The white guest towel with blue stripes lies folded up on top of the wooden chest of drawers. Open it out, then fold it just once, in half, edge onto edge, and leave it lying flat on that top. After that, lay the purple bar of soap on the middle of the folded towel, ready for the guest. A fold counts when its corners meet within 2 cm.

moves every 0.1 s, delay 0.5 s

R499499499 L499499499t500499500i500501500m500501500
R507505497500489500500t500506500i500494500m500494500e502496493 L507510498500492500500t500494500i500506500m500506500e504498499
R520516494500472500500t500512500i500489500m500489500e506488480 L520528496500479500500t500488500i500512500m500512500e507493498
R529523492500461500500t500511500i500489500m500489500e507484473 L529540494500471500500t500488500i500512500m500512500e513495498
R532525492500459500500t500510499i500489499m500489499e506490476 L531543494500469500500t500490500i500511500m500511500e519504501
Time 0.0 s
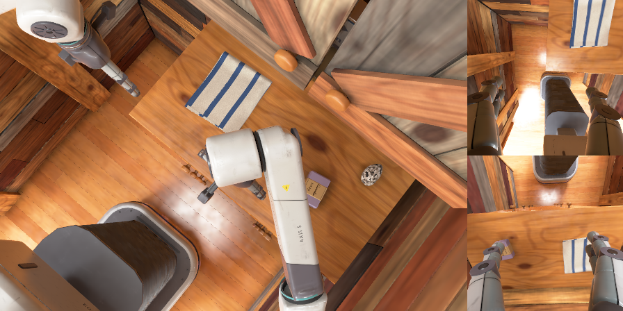C582 R498701270500600500423500564126t500425646i512574647m488574647e524682189 L436683321500600500577500436126t500575645i512426647m488426647e351665322

R531525492501458500500t500507500i500489500m500489500e505501483 L530543495500469500500t500493500i500511500m500511500
R530525492500458500500t500506500i500489500m500489500 L529543496501469500500t500495500i500511500m500511500
R528525493500458500500t500505500i500488500m500488500 L529542496501469499500t500495500i500511500m500511500
R528524493500458500500t500506500i500489500m500489500 L529542495500469499500t500494500i500511500m500511500
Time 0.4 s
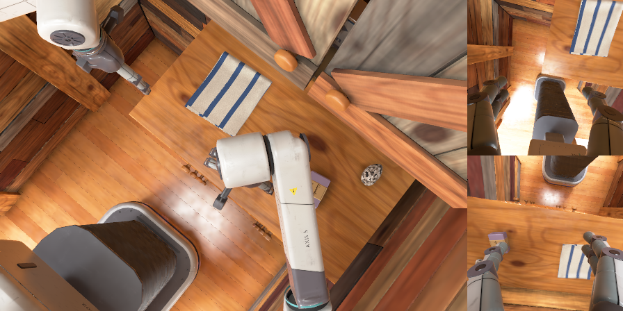C582 R505707269500600499406500534111t500435646i512564647m488564647e526677182 L443694320500600500591500458111t500565646i512437647m488437647e354663321

R529524493500459500500t500507500i500489500m500489500 L529539496500470499500t500493500i500511500m500511500
R529524492501459500500t500508500i500488500m500488500 L531537497501470500500t500492500i500511500m500511500
R522518492501470500500t500509500i500488500m500488500 L537531498501469500500t500491500i500512500m500512500
R513507493500487500500t500509500i500488500m500488500 L544522498501469500500t500491500i500512500m500512500
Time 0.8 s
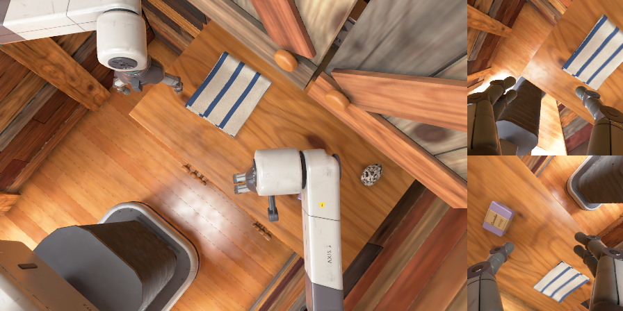C582 R519719266500600500404500472091t500443646i512551647m488551647e528680174 L457713318499600500600501504090t500557646i512449647m488449647e364668321

R507501493t500509500i500495500m500495500 L551514498501469499500t500491500i500505500m500505500
R505500493t500509500i500495500m500495500 L553509500501470499500t500491500i500505500m500505500
Rt500511500 L539504500501478500500t500489500
R504498493t500503499i500496499m500496499 L519500497501490500500t500497499i500504499m500504499
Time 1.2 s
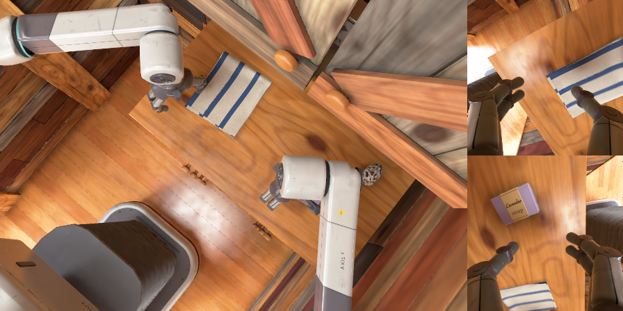C582 R529728265500600500434500425068t500452646i512537647m488537647e529685170 L470730318499600499588501548069t500548646i512462647m488462647e377674318

Rt500512497i500489497m500489497 Lt500488497i500511497m500511497
Rt500504500i500499500m500499500 Lt500496500i500501500m500501500
Rt500508499i500496499m500496499 Lt500492499i500504500m500504500
Rt500500501i500505501m500505501 Lt500500501i500495501m500495501
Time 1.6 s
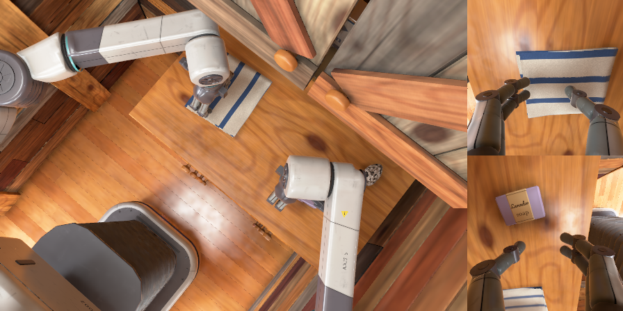C582 R530729264500600499436499423050t500463646i512530647m488530647e529685169 L490736320499600499560501580051t500537646i512469647m488469647e398678307

L501497495
R504498494t500498501i500504501m500504501 L501496495
L502495494
L503496493t500501500
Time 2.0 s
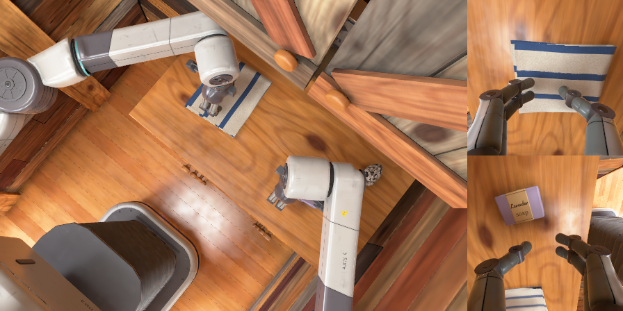C582 R530729264500600499436499423037t500471645i512525646m488525646e530685169 L491736320500600499559501581038t500529645i512474646m488474646e398678307

hold
hold
R507499497
R515503514
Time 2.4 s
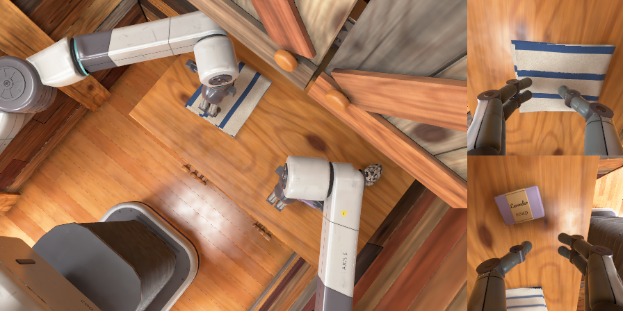C582 R529729264500600499436499423041t500470645i512529646m488529646e530685169 L491735319500600500559501581041t500529645i512471646m488471646e398678307

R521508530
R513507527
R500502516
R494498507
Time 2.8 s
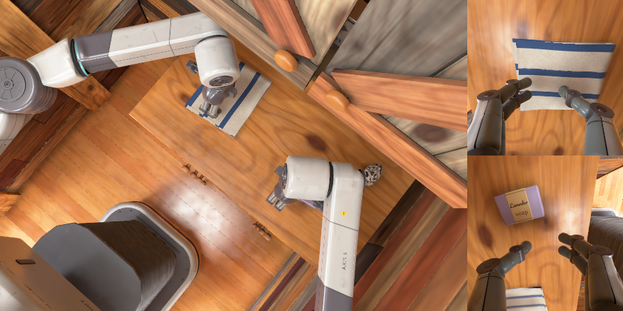C582 R530729264500600499436499423042t500470646i512529647m488529647e529685169 L491735319500600500559501581042t500530645i512471646m488471646e399678307

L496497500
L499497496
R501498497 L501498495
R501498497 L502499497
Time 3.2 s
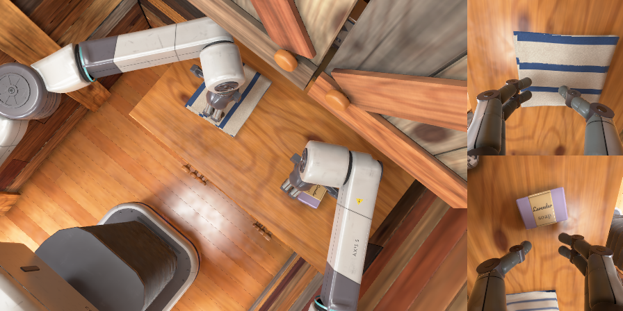C582 R537732272499600499436499424042t500470646i512529647m488529647e527686180 L492735318499600500559501581042t500530645i512471646m488471646e398678307

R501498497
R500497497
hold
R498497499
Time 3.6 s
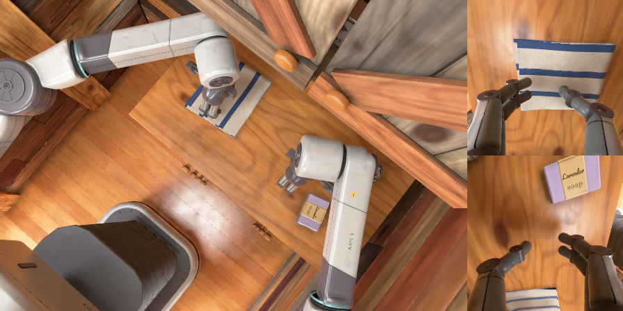C582 R536731273500600500436500423042t500470646i512529647m488529647e527685180 L491734318499600500559500581042t500530645i512471646m488471646e397678308

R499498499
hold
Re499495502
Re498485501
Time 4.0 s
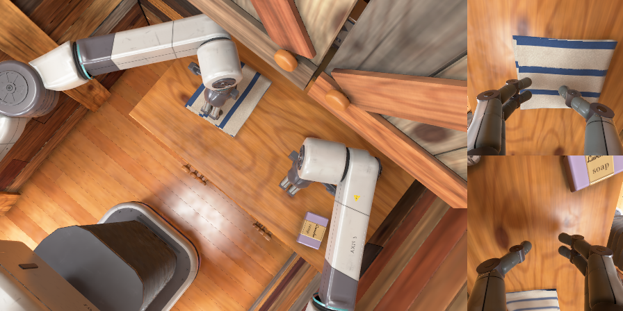C582 R537731272500600500436500423042t500470646i512529647m488529647e528685179 L492735318499600500559501581042t500530645i512471646m488471646e398678307

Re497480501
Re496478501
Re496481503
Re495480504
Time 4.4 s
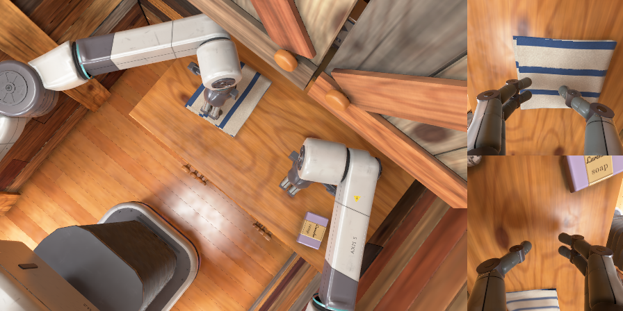C582 R537731272500600500436499423042t500470646i512529647m488529647e528684179 L492735318499600500559500581042t500530645i512471646m488471646e398678307

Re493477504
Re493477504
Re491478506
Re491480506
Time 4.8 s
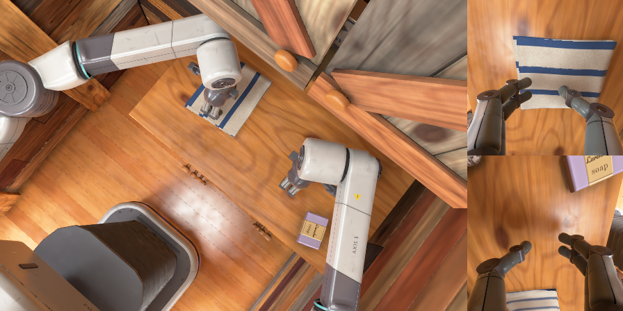C582 R537731272500600500436500424042t500470646i512529647m488529647e526675178 L492735318499600500559500581042t500530645i512471646m488471646e398678307

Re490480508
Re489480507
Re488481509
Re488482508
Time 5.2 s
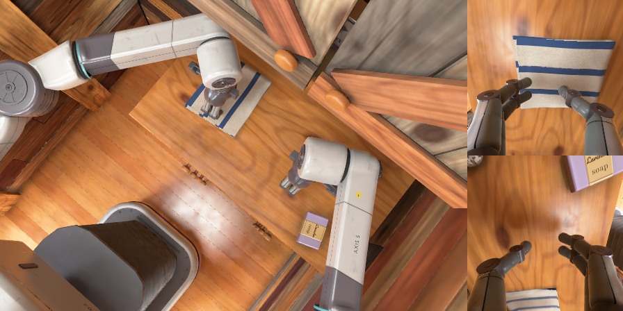C582 R537731272500600500436500424042t500470646i512529647m488529647e523665179 L492735318499600500559501581042t500530645i512471646m488471646e398678307

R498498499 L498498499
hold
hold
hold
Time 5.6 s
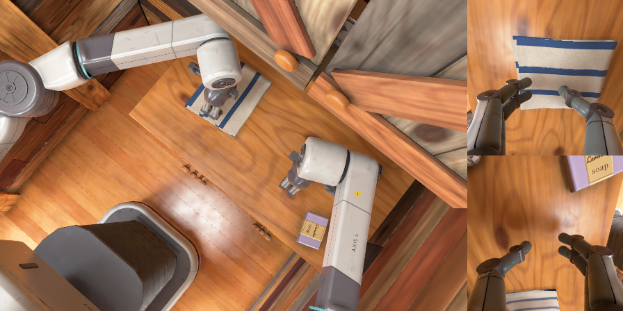C582 R537731272500600500436500424042t500470646i512529647m488529647e519655181 L492735318499600500559501581042t500530645i512471646m488471646e398678307

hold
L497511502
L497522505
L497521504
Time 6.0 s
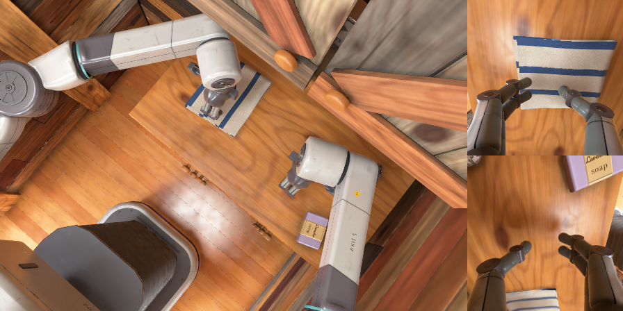C582 R537731272500600500436500423042t500470646i512529647m488529647e517652181 L492735318499600500559501581042t500530645i512471646m488471646e398678307

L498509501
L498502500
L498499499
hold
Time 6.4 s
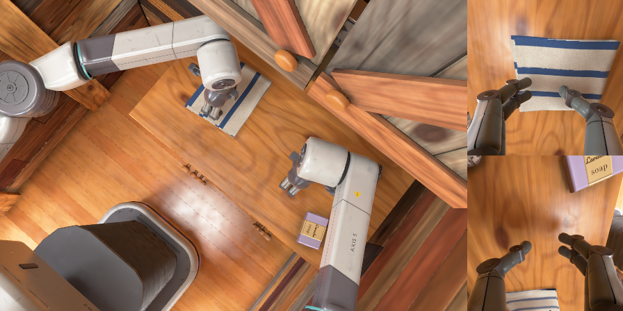C582 R537731272500600500436500423042t500470646i512529647m488529647e517652181 L492740319499600500559501581042t500530645i512471646m488471646e398681308

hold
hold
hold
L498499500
